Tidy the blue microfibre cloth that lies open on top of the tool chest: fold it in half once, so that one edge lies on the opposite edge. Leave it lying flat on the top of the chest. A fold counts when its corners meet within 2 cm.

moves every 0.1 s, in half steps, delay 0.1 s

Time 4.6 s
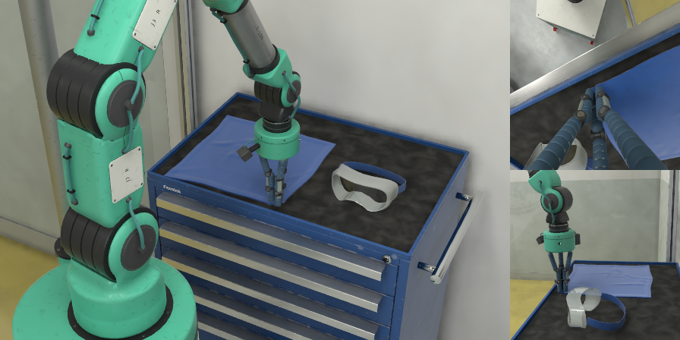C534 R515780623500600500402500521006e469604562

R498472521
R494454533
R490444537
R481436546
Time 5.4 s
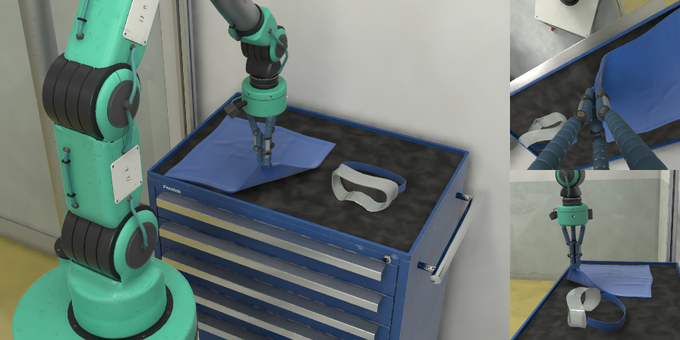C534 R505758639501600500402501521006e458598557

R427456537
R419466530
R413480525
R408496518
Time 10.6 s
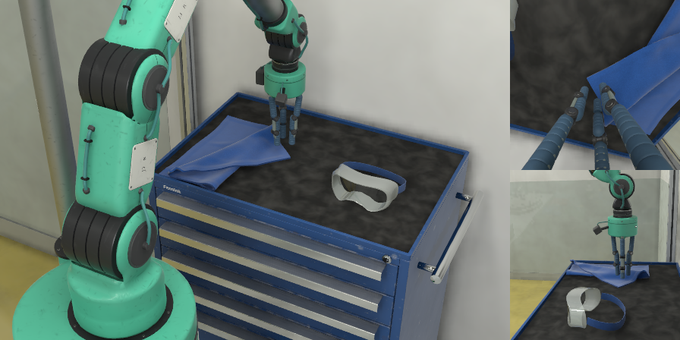C534 R520774674500600500418500442027e475616590

R495538488
R496528494500500500493
R497514496
R496506498500500500490
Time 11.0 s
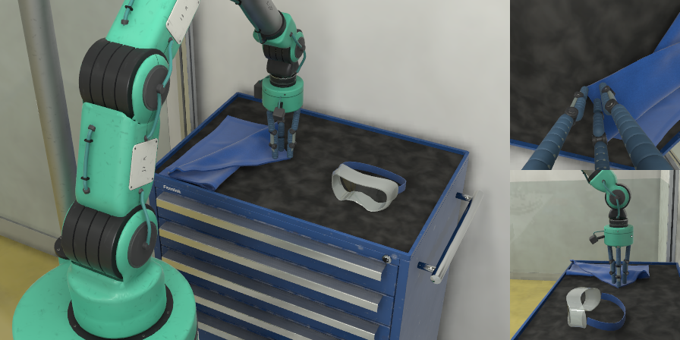C534 R519780673500600500418500443027e476618591

R496504500500500500490
R497502501500500500491
R497502501
R497502501500500500495
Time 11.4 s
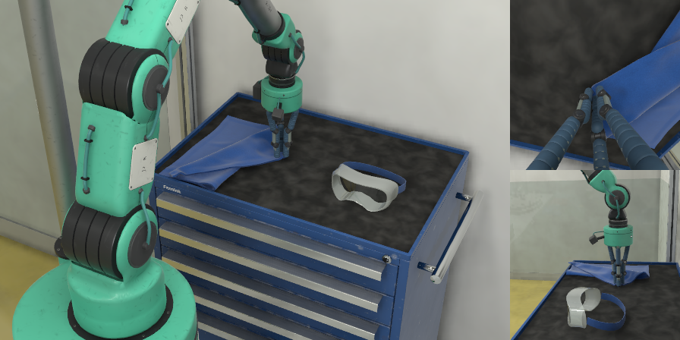C534 R519780673500600500418500443010e476618592

R496502500500500500495
R496502500
hold
hold
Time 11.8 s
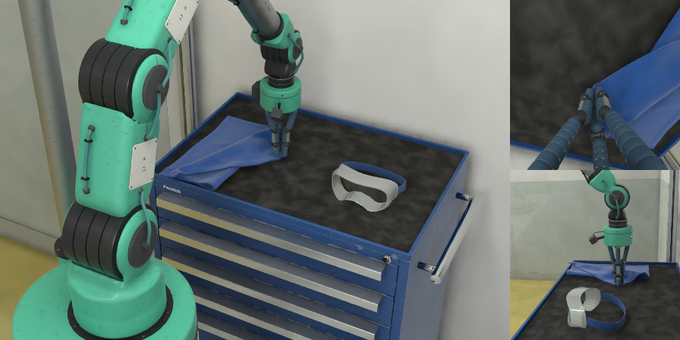C534 R518780673500600500418501443006e475618592

hold
R495482506499508502500
R489460512499518502500
R480440521500526500500
R471434530500532500500
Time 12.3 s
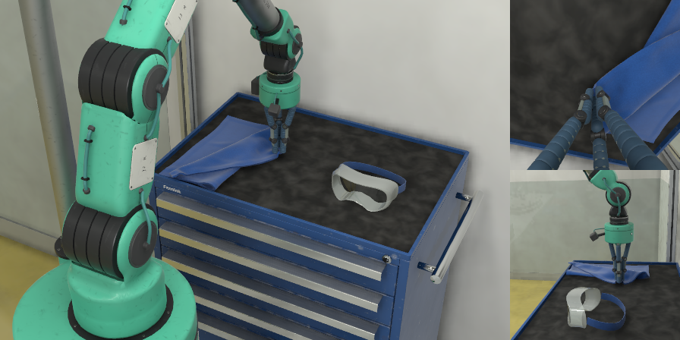C534 R517775675500600500413500450006e473615590

R463436542500534500500
R457446550500536500500
R449460555500534500500
R445474559499534502500
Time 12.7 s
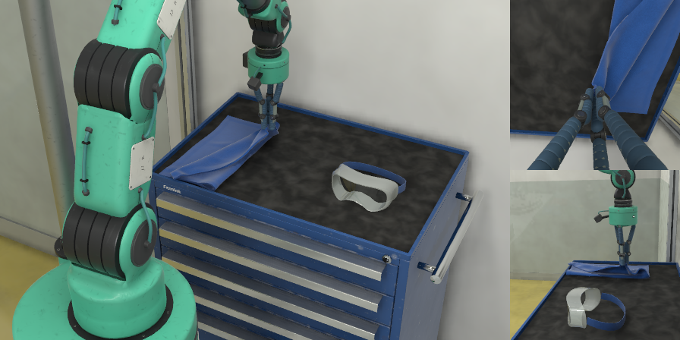C534 R508763684501600500404501474006e467613590

R443490563499534502500
R443508563502534501500
R445526559502534501500
R449538555502534501500
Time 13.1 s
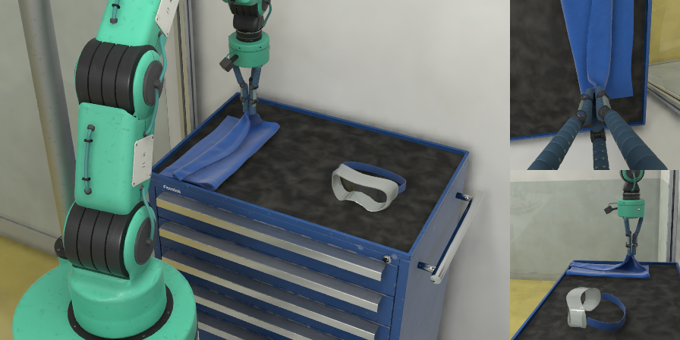C534 R496762697501600500400501498006e463617598

R458552546502534501500
R467558537502532501500
R477552522502524501500
R488542514502514501500
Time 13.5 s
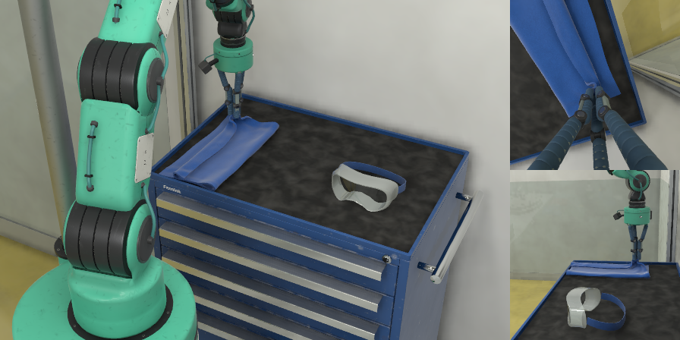C534 R488773706500600499403501522006e461624608

R495520506
R499508502
hold
hold
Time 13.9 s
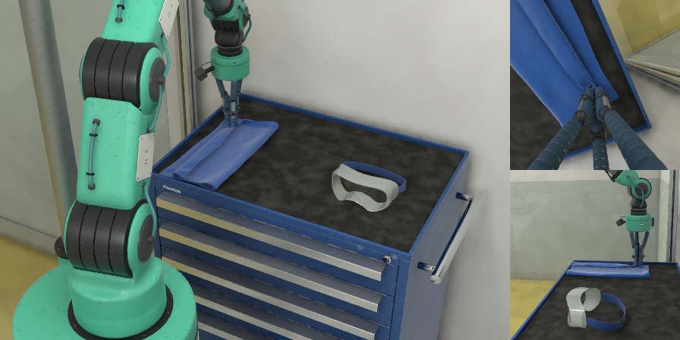C534 R487777708500600500403500526006e461626609

hold
hold
hold
hold
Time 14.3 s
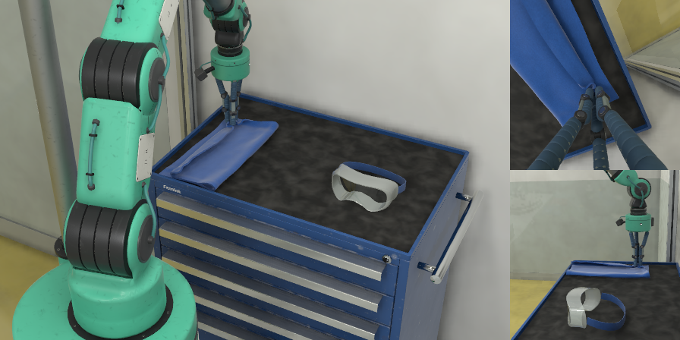C534 R487777708500600500403500526006e461626609

hold
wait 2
R498492504489500490500
R495486509479500480500
R494484517474500476500
